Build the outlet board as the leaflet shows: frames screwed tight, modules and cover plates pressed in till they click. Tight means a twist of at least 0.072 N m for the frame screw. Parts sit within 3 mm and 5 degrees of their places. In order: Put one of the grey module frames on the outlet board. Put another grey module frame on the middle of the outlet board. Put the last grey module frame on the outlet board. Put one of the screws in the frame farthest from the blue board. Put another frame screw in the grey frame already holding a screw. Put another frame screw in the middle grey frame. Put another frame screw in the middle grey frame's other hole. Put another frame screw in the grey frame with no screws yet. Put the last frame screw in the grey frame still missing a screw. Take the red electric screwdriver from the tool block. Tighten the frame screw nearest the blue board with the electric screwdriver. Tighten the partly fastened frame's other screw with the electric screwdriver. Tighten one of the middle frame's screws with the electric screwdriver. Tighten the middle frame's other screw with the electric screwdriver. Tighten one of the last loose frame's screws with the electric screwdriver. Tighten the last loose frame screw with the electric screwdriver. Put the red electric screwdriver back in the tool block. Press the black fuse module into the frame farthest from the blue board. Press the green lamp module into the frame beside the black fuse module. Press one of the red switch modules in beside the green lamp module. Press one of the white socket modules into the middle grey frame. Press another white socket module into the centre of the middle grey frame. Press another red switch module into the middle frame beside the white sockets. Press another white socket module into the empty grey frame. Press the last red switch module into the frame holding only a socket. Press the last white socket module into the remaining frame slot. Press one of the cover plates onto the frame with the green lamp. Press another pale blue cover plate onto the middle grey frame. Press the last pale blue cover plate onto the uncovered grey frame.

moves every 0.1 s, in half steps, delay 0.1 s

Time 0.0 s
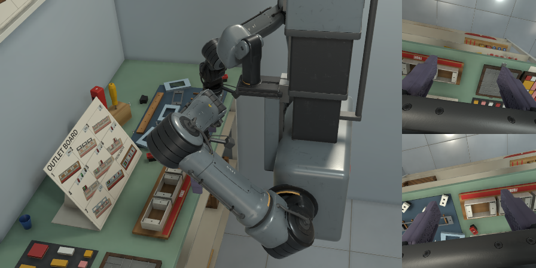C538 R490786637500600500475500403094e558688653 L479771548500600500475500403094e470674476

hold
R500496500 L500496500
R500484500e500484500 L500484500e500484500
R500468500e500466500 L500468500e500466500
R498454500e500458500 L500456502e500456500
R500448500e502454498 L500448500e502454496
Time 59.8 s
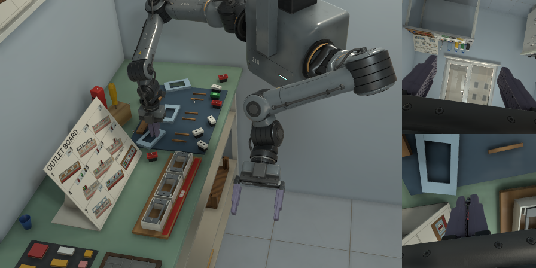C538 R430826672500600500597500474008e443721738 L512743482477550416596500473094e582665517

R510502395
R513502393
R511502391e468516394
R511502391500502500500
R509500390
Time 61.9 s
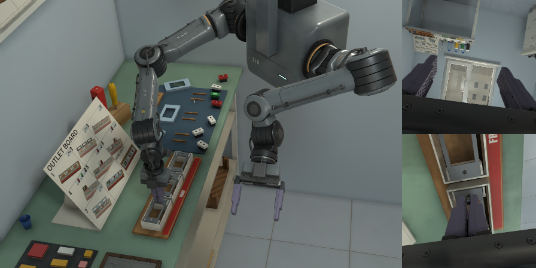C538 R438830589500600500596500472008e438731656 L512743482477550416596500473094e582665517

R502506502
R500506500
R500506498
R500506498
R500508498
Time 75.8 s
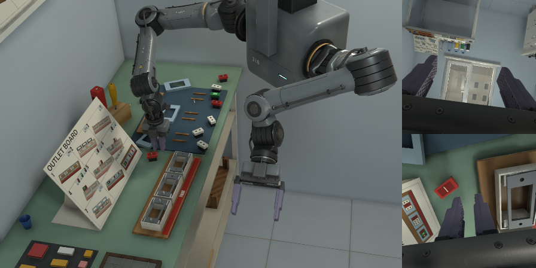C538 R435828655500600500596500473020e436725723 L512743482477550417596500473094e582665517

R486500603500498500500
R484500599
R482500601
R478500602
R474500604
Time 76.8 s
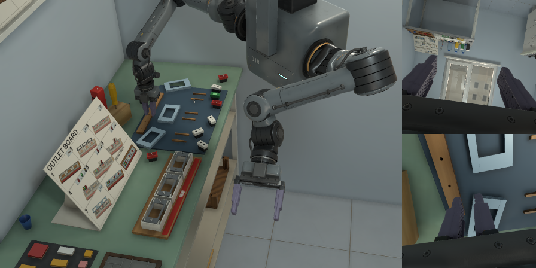C538 R422828714500600500597500474020e461713758 L512743482477550417596500473094e582665517

R441500587
R439500584
R440500582
R442502581
R442506579
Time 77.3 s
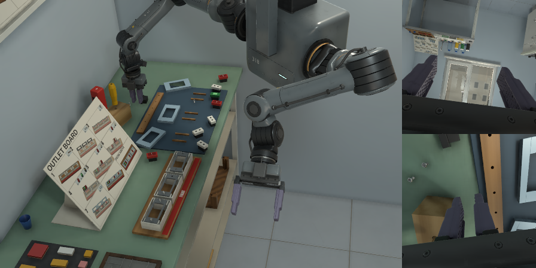C538 R405828741501600500597499474020e461713758 L512743482477550416596500473094e582665517

R447514573
R463524549
R482530524
R495522510
hold
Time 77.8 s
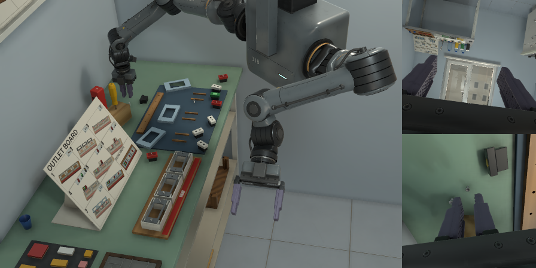C538 R393833756501600500597499474020e453719750 L511743482477550416596500473094e581665517

R500500500500498500500
hold
hold
hold
hold
R502518500
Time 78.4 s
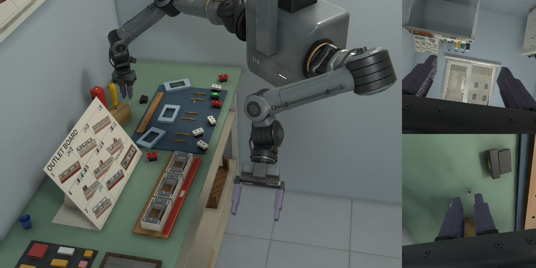C538 R393834757501600500597499475020e453720750 L512743482477550416596500473094e581665517

R502536498502502500500
R502538498
R500530498
R500518500
R500510500
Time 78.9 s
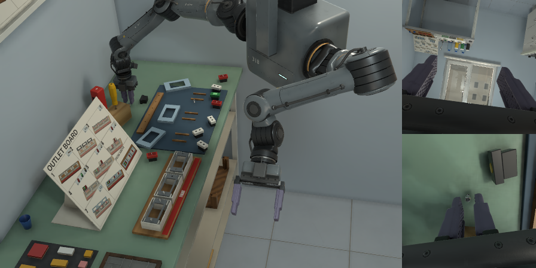C538 R393842757501600501597500474020e451724747 L512743482477550416596500473094e582665517

R500504500
R498502500
R498502500
R500502500
R502502500
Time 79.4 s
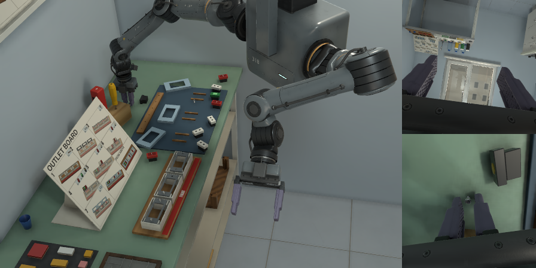C538 R393843756500600501597500474020e450725746 L512743482477550416596500473094e581665517

R500502500500500500480
hold
hold
hold
hold
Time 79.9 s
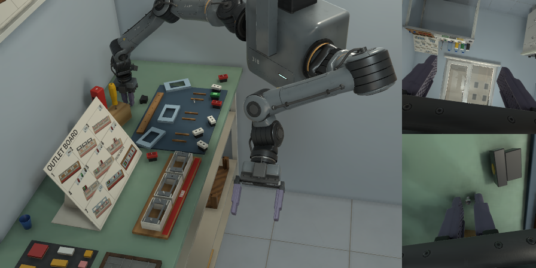C538 R393844756500600501597500474020e450725746 L512743482477550416596500473094e581665517

hold
R500498500
R500492500
R500484500
R500470500
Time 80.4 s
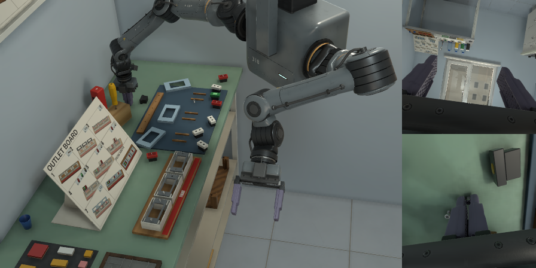C538 R393843756500600501597500474008e450724746 L512743482477550416596500473094e582665517

R500460500
R500464500
R500474500
R502486500
R500496500
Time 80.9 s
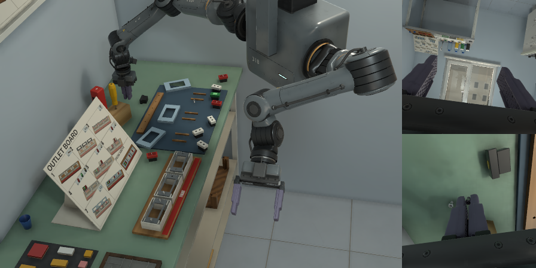C538 R393834756500600501597500474008e453720750 L512743482477550416596500473094e582665517

hold
hold
R507478493
R516458481
R532464457
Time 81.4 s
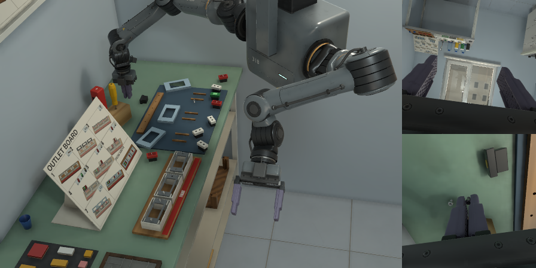C538 R394832755500600501597500474008e454718751 L512743482477550416596500473094e582665517

R549480428
R559492415
R559498411
R555502409
R550502404
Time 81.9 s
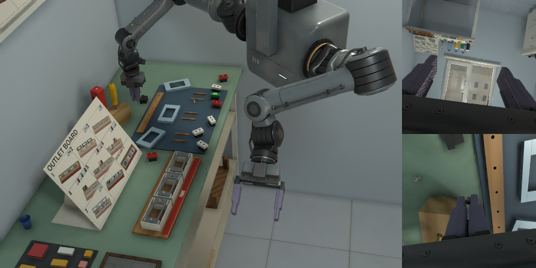C538 R405826740500600501597500474008e462712758 L512743482477550416596500473094e582665517

R546502404
R544504402
R540502399
R536498399500502500500
R536496399
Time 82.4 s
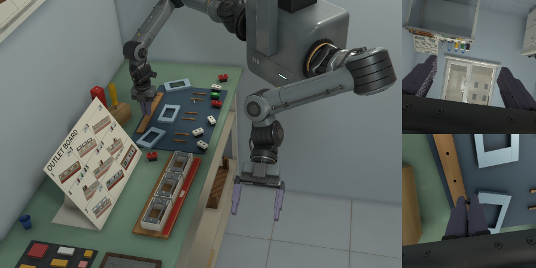C538 R420827710500600501597500474008e458714755 L512743482477550416596500473094e581665517

R538498399e458516460
R534500397498500500500e455520449
R528498396e455528443
R532502401e454526437
R528500400
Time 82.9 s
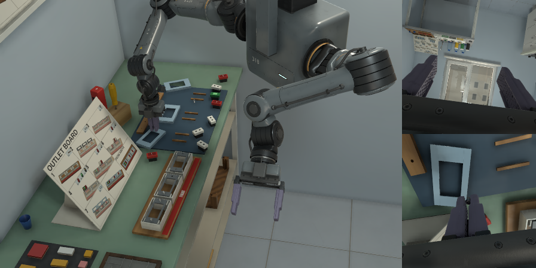C538 R430826681500600500596500473008e447721743 L511743482477550416596500473094e581665517

R526500400500502500500
R528502400
R530502400
R530500398
R528500398
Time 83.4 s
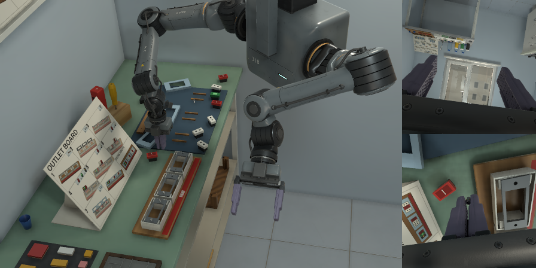C538 R438827653500600500596500472008e435728720 L512743482477550416596500473094e581665517

R528498398e478506395
R528500400e481492392
R523502408e488488400
R518512435500502500500e495492425
R509518465e500498458
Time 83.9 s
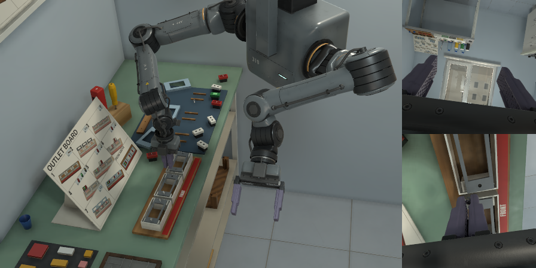C538 R445827628500600500596500472008e430730691 L511743482477550416596500474094e581665517

R503512486
R502504496
hold
R500500500
hold
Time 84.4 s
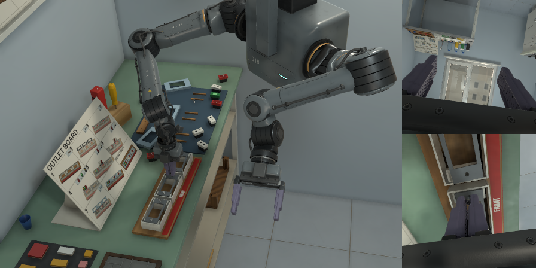C538 R447829621500600500596500472008e430730685 L512743482477550416596500473094e582665517

R500502498502500500500
R500504496
R500506496502500502500
R500506500
R500506502
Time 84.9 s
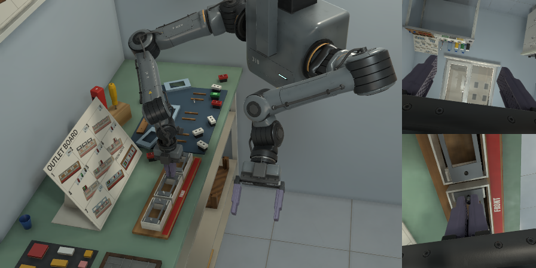C538 R447830620499600501596501471008e431730684 L512743482477550416596500473094e582665517

R498506502
R500508500
R502508500
R500508500
R498508500
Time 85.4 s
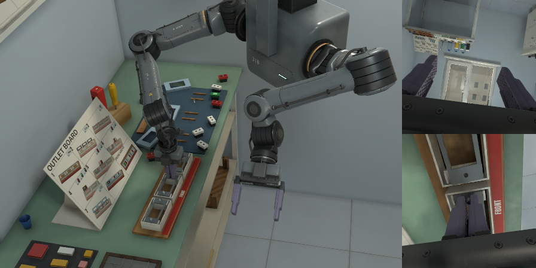C538 R447832620499600502596501472008e431732683 L512743482477550416596500473094e582665517

hold
hold
hold
R500502500500500500515
R500502500500500500510
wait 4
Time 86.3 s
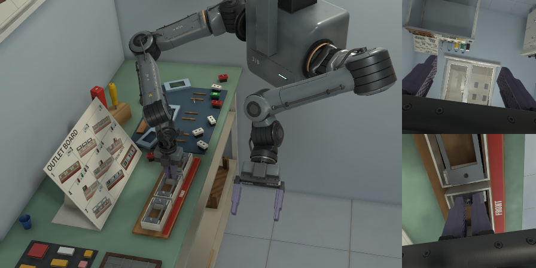C538 R447833620499600502596501471018e431732683 L512743482477550416596500473094e582665517

hold
hold
R498474502
R497448510500500500505
R493434531e487444531
R493430556e488444557
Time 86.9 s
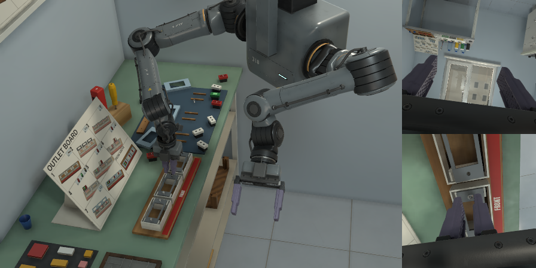C538 R447826622499600501596501472018e430729685 L512743482477550416596500473094e582665517

R490446581
R492472600500498498497
R494490606
R494498606
R492502606
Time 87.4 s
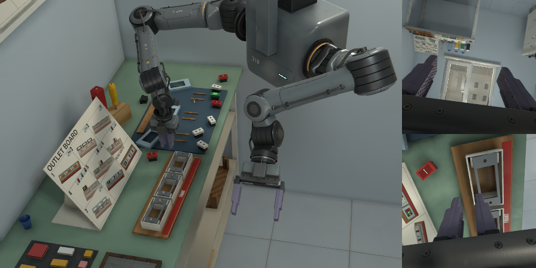C538 R444816644499600501596501472022e431720710 L511743482477550417596500473094e582665517

R490502605
R487500607
R486500605500498500500
R481500607
R477500606
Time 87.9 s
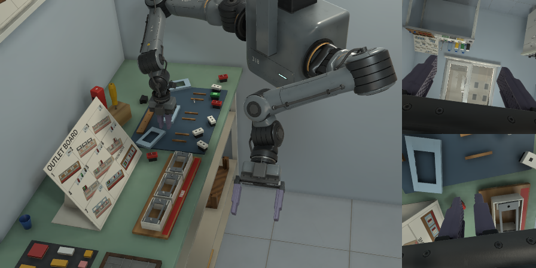C538 R441816677500600501596501473020e444717740 L512743482477550417596500473094e582665517

R472500604
R468502603498500500500
R462500603
R454498600500498500500e553490535
R445496593e540496524
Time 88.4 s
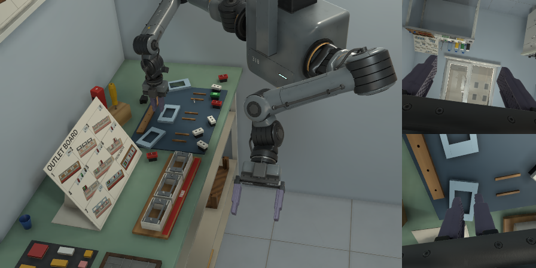C538 R431816706500600500596500474020e463711760 L512743482477550417596500473094e582665517

R441496589e527498515
R440500582e510498505
R434502578e494502495
R423502571
R415502568
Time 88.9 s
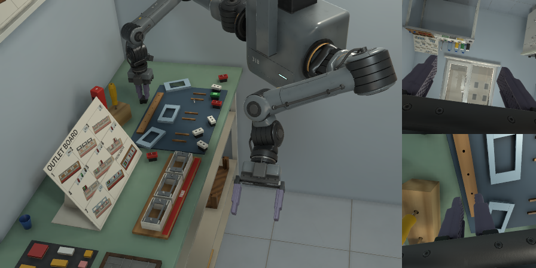C538 R414816729500600500597500474020e469711763 L512743482477550416596500473094e582665517

R415500568
R415500568500500500500
R417514564
R426532559
R443558545
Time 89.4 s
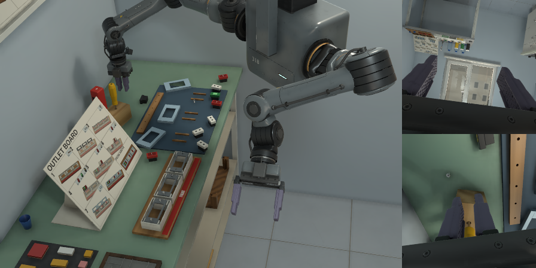C538 R392817746501600499597499475020e457713754 L511743482477550416596500473094e581665517

R463576529
R483572514
R493552505
R500528502
R500508500
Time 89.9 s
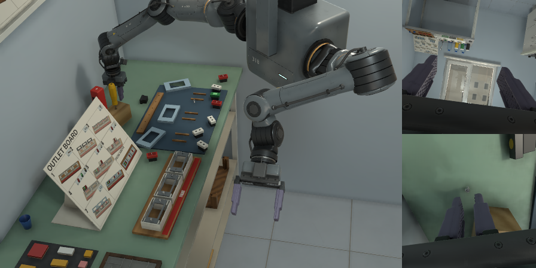C538 R383834753501600500597499475020e445724740 L512743482477550416596500473094e581665517

hold
hold
R498518500
R498534500502498500500
R500536500
R498530500e492518481
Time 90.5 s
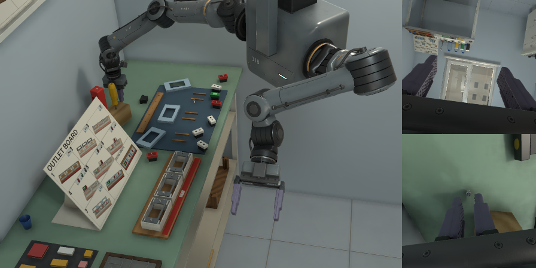C538 R383838753500600500597500475020e444727738 L512743482477550416596500473094e581665517

R498520502e493510485
R498510500
R500506502
hold
R502504500
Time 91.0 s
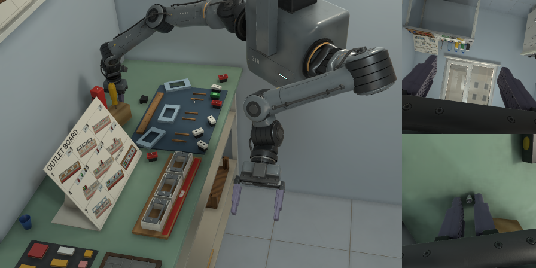C538 R382843754500600501597500475020e443730734 L512743482477550416596500473094e581665517

R500502500500500500480
hold
R500500500
hold
hold
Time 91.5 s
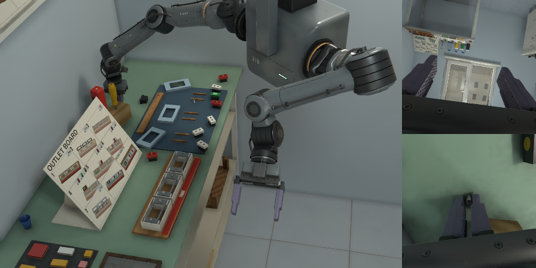C538 R382844754500600501597500475013e443730734 L512743482477550416596500473094e581665517

hold
hold
R500492500
R500484500
R502472500
R504462498
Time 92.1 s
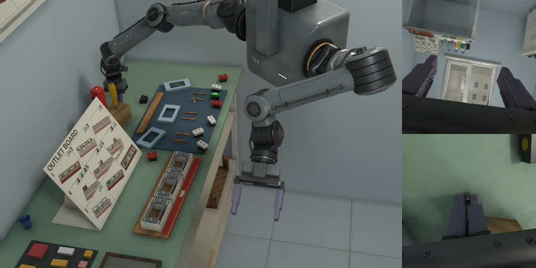C538 R382842754500600501597500475008e443729735 L512743482477550416596500473094e581665517

R502464500
R500474500
R500486500
R500496500
hold
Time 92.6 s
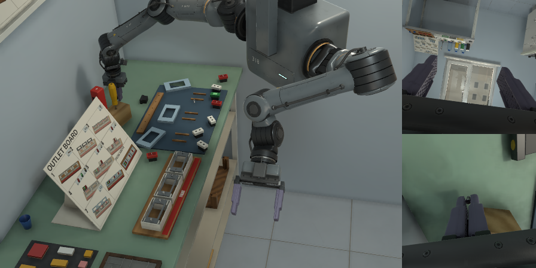C538 R383834754500600501597500475008e445723740 L512743482477550416596500473094e581665517

hold
R502476498
R505450492
R514430483
R527422467
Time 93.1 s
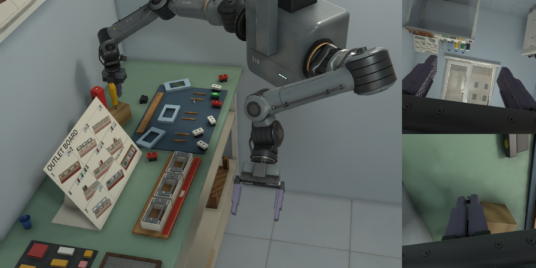C538 R384827752500600501597500475008e447720743 L511743482477550417596500473094e581665517

R542436446
R553456427
R559478413
R559492411
R561500412498502498500
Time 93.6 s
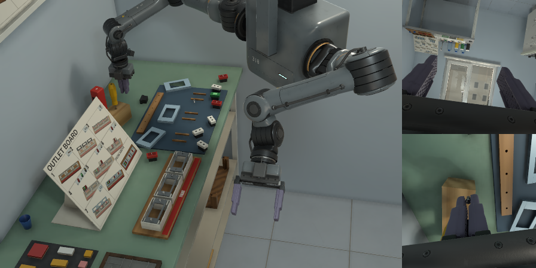C538 R397814734500600501597501475008e458712756 L512743482477550416596500473094e581665517

R563504414
R561504414
R557502411
R555502407
R555502407500502500500
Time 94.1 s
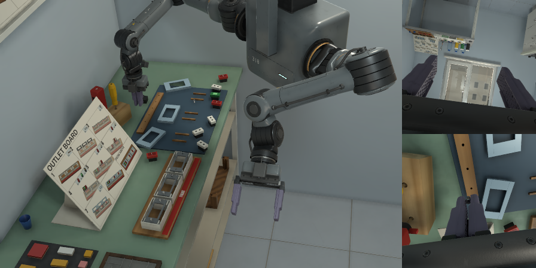C538 R413814710500600501597500474008e460712757 L512743482477550416596500473094e581665517

R553500409
R551500411
R547500408e456506457
R548500404e447500445
R544496400e446508434
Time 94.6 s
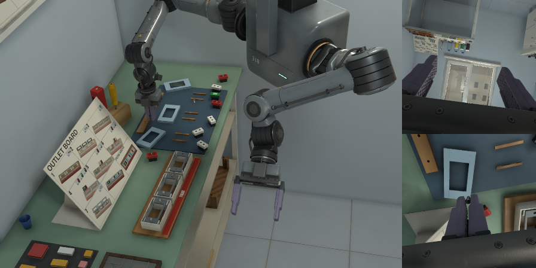C538 R428814684500600501596500473008e450714748 L512743482477550416596500473094e581665517

R544498402498502500500e449514427
R542500402e450510419
R536498401
R536498401500500498500
R536500401
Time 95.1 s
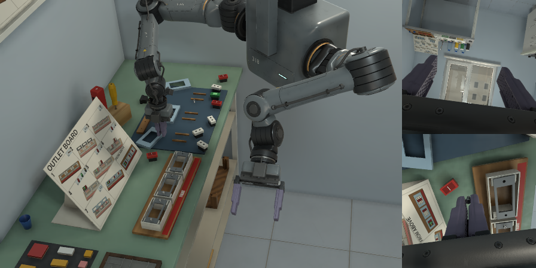C538 R440814656500600500596500473008e436716726 L511743482477550416596500473094e581665517

R536508403e468504392
R535520407498502500500e477498387
R528542422e489518406
R522564444e499536428
R513562471500500500500
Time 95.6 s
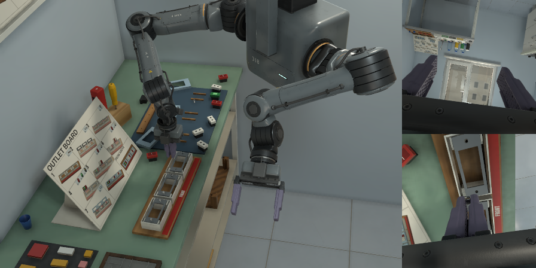C538 R448819633500600500596500472008e429720697 L511743482477550416596500474094e581665517

R503544490
R498522500
hold
R500500500
R500500500
R500502500
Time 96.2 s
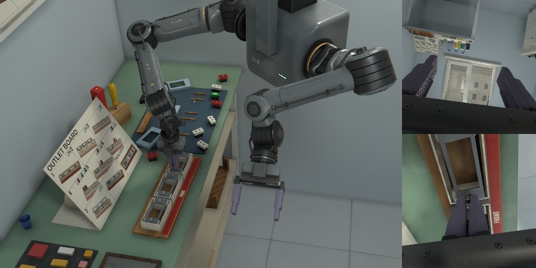C538 R450829629500600500596500472008e429725691 L512743482477550416596500473094e581665517

R498504498502500500500
R498508498
R500508498
R500508502
R500508502
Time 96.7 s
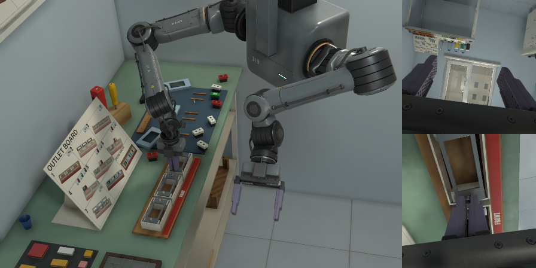C538 R450830629500600501596500472008e430726690 L512743482477550416596500473094e581665517

R500510502
R500512502
R500516502
R500518502
R500520502
hold
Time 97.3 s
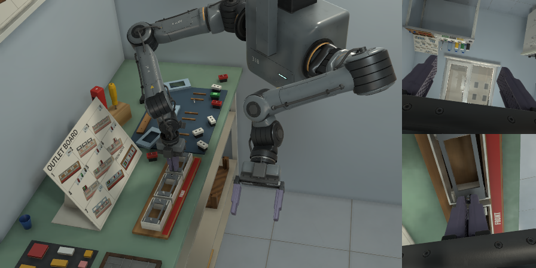C538 R449831629501600501596500472008e430727690 L511743482477550416596500473094e581665517

hold
hold
R503518506
hold
hold
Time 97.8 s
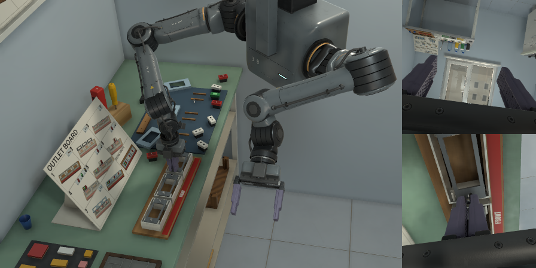C538 R449831628500600500596500472008e430727690 L511743482477550416596500473094e581665517

R502508504502500500500
R502502502
R502500502494500503500
R502498502487500507500
R502500504485500509500
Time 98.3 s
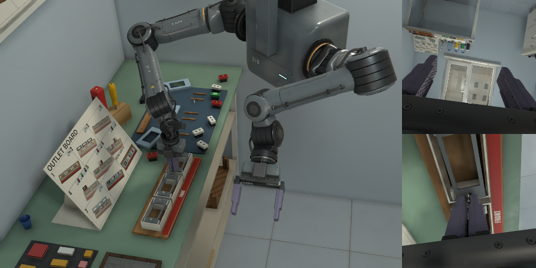C538 R449831628498600498596501472008e430727691 L511743482477550416596500473094e581665517

R500500502483500508500
R502500504483500508500
R502500504483500508500
R502500504483500508500
R502500504485500507500
